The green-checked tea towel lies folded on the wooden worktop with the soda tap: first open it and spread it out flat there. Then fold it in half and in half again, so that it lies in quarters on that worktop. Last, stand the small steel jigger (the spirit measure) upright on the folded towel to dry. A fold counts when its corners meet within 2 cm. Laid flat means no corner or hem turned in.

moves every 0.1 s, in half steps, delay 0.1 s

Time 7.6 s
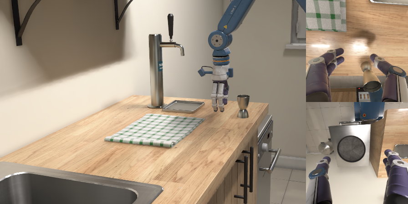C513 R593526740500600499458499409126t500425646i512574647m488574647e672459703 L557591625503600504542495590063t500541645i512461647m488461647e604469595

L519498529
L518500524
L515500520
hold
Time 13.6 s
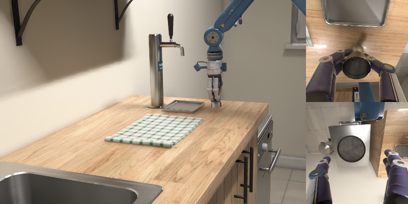C513 R593526740500600499458499409126t500425646i512574647m488574647e672459703 L556591653505600505542494591018t500519645i512482647m488485645e612474626

L498520511t500495498i500506498m500502499
L502516504
L504508501
L504502501m500502500
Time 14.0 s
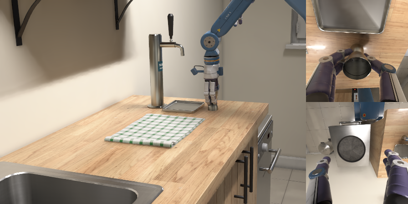C513 R593526740500600499458499409126t500425646i512574647m488574647e672459703 L554595656505600505542494591019t500519645i512482646m488486645e609478628

Lt500493498
Lt500492498i500507499m500503500
Lt500494498i500505499m500503499
Lt500498499i500502499m500501499
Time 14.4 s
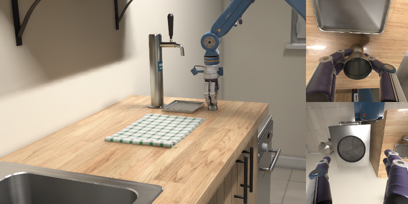C513 R593526740500600499458499409126t500425646i512574647m488574647e672459703 L554595656504600505542494591019t500519645i512482647m488486646e609478628

Lt500501500i500499500m500499500
Lt500503500i500497500m500496500
Lt500505500i500495500m500494500
Lt500517500i500482500m500480501
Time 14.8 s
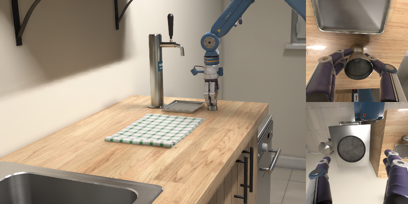C513 R593526740500600499458499409126t500425646i512574647m488574647e672459703 L554595656504600505542494591023t500522645i512480647m488484645e609478628

Lt500520500i500480500m500478501
Lt500515500i500484500
Lm500490500
hold
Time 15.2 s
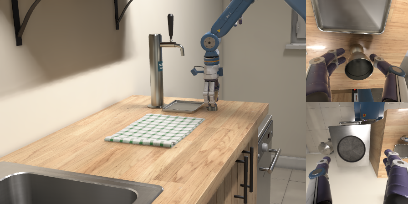C513 R593526740500600499458499409126t500425646i512574647m488574647e672459703 L554596656504600505542493591061t500540646i512461647m488463646e609479628

Li500499500
hold
R504498498
hold
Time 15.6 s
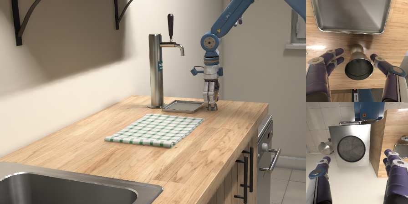C513 R593526740500600499458499409126t500425646i512574647m488574647e672459703 L554596656504600505542493591064t500541646i512460647m488460646e609479628

hold
L506476499
L504452498503500499500
L503432495
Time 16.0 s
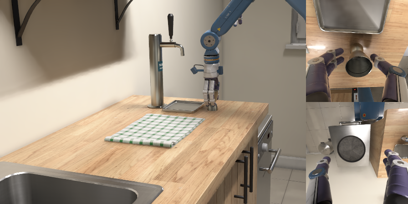C513 R593526740500600499458499409126t500425646i512574647m488574647e672459703 L554593656504600505542493591064t500541646i512460647m488460646e609478628

L501424491
L491430474497500501500
L477444456495500504500
L461466433492500504500
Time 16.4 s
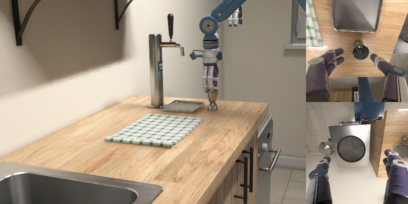C513 R593526740500600499458499409126t500425646i512574647m488574647e672459703 L552578652504600505542494591064t500541646i512460647m488460646e614471622

L449484415491500506500
L441500409494500506500
L439512415495500504500
L434524422
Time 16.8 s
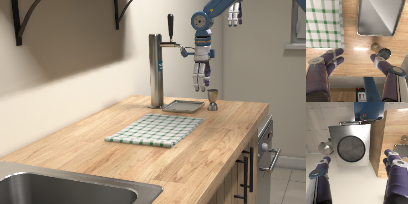C513 R593526740500600499458499409126t500425646i512574647m488574647e672459703 L541576635501600502542498591064t500541646i512460647m488460646e607469606

L433532428496500502500
L434534429
L434536426
L433536424
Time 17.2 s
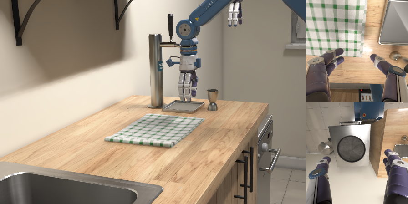C513 R593526740500600499458499409126t500425646i512574647m488574647e672459703 L526582621501600501542499591064t500541646i512460647m488460646e594476593

L435534425
L435534428496498502500
L438534427
L445534434
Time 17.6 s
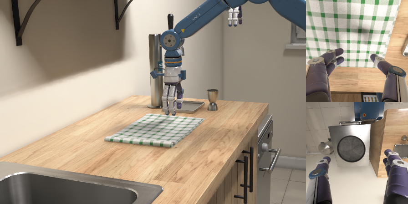C513 R593526740500600499458499409126t500425646i512574647m488574647e672459703 L511590606501600500542500591064t500541646i512460647m488460646e584488585

L456534447498500503500
L472534462
L491530482
L501526491
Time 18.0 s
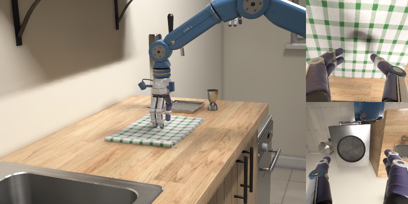C513 R593526740500600499458499409126t500425646i512574647m488574647e672459703 L502597597500600499542501591064t500541646i512460647m488460646e578499582

L506520494
hold
L506506494
hold
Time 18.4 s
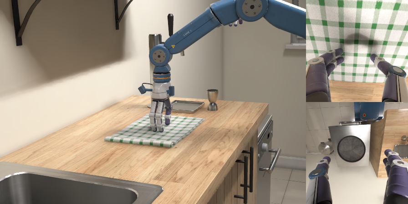C513 R594526740500600499458499409126t500425646i512574647m488574647e672459703 L502600597499600499542501591064t500541645i512460647m488460646e577501583

hold
L521504490
L536502486
L552502480m500500501
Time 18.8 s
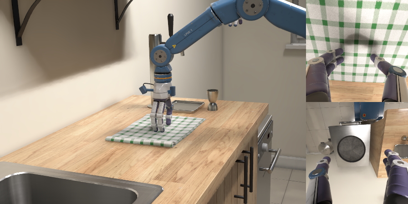C513 R593526740500600499458499409126t500425646i512574647m488574647e672459703 L504600597499600499542501591064t500541645i512460646m488460646e577500582

L563502478
L569502477t500499500
L569502477i500501500
L568502474
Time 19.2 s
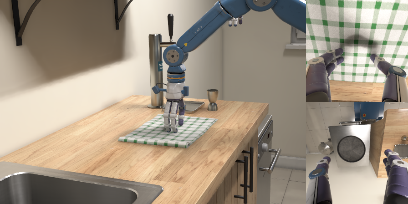C513 R593526740500600499458499409126t500425646i512574647m488574647e672459703 L515600594498600499542501591064t500541645i512460647m488460647e582493574

L568502474
L571502473
L571502473t500501500
L571502473
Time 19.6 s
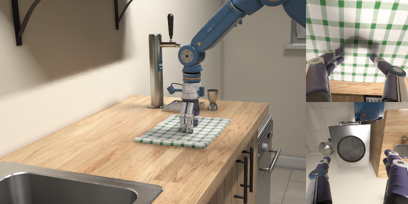C513 R593526740500600499458499409126t500425646i512574647m488574647e672459703 L528600590498600499542501591063t500540645i512460647m488460647e588489562

L571502473
L572502479499500494500
L571502488m500500499
L569502501
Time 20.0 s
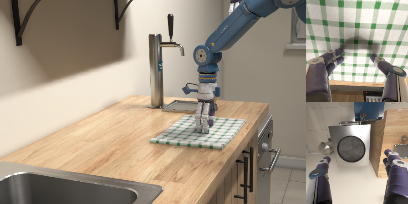C513 R593526740500600499458499409126t500425646i512574647m488574647e672459703 L540600588499600499543501590064t500541645i512460647m488460647e595490548

L567502511
L565502518t500501501
L561502520499498497500
L552500513m500501501
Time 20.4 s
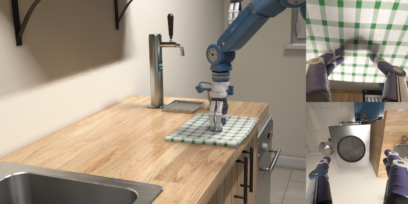C513 R593526740500600499458499409126t500425646i512574647m488574647e672459703 L551600592499600499542501591063t500540645i512460647m488460646e598490544

L537496506
L523482501t500502500
L512466501501500498500
L499458516
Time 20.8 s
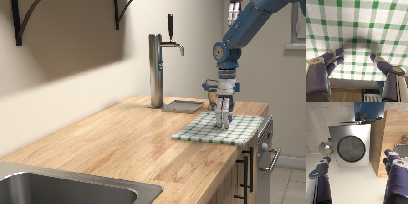C513 R593526740500600499458499409126t500425646i512574647m488574647e672459703 L556598596499600499542501591064t500542646i512460647m488460647e600486547

L487462537t500499500
L476468561
L469476578
L463480586m500499500
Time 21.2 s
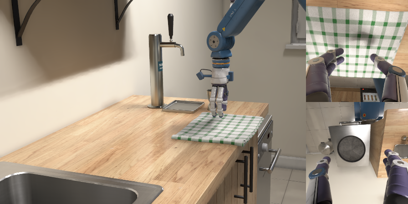C513 R593526740500600500458500409126t500425646i512574647m488574647e672459703 L552590606500600499542501591064t500541646i512460647m488461647e601475564

L465482585504500501500
L471482572
L479486556
L490490532
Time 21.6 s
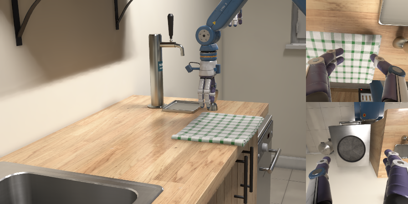C513 R593526740500600499458499409126t500425646i512574647m488574647e672459703 L544587623500600499542501591064t500541646i512460647m488460647e601471592

L499496512
hold
hold
hold
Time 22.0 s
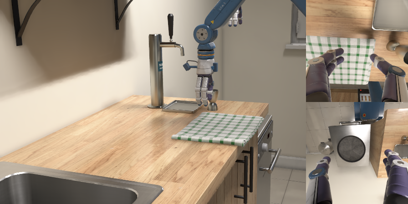C513 R593526740500600499458499409126t500425646i512574647m488574647e672459703 L543586626500600500542500591064t500541646i512460647m488460647e601471597

L502498497
L501498496
L500496493
hold
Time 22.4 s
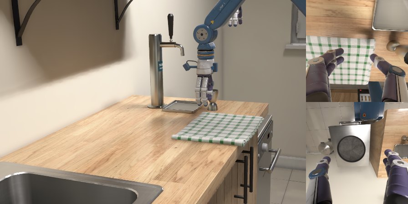C513 R593526740500600499458499409126t500425646i512574647m488574647e672459703 L543586626500600500542500591064t500541646i512460647m488460647e601471597

hold
hold
hold
L503516507499500502500t500495500i500505500m500505500
L502534516
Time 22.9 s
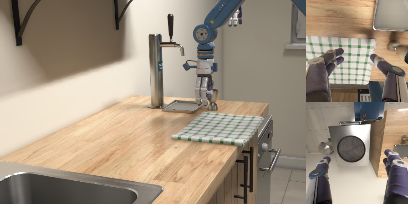C513 R593526740500600499458499409126t500425646i512574647m488574647e672459703 L543586626500600500542500591064t500541646i512460647m488460647e601471596

L500542517497500501500t500495500i500505500m500505500
L500542514t500499500i500501500m500501500
L502538508t500494499i500504500m500505499
L503530502t500499500i500501500m500501500
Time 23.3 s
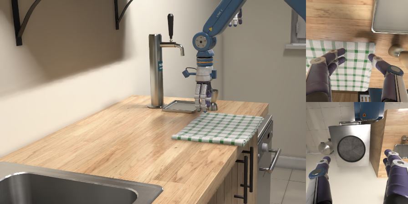C513 R593526740500600499458499409126t500425646i512574647m488574647e672459703 L542594629500600499542501591054t500536646i512465647m488464647e597476603

L504520498t500494499i500504500m500504500
L504516498t500501500i500501500m500501500
hold
Li500499500
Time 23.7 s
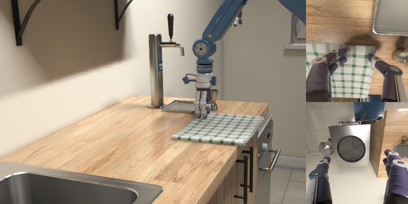C513 R593526740500600499458499409126t500425646i512574647m488574647e672459703 L542600630500600499542501591048t500532645i512468647m488467647e595478605

L502504497m500499500
Lt500503501
Lt500496501i500505500m500505500
hold
